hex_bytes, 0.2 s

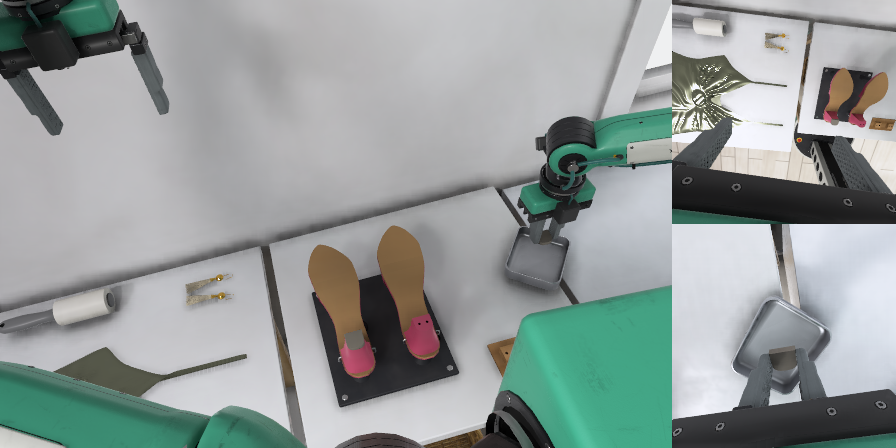R 303 737 587, 0 100 0, 97 0 23, 27. L -288 292 448, 0 100 0, 99 0 16, 110. Camera 1612, -9 75 66, 99 12 0

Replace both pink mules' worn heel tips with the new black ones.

81181D950800800800FF2800800800800800800000
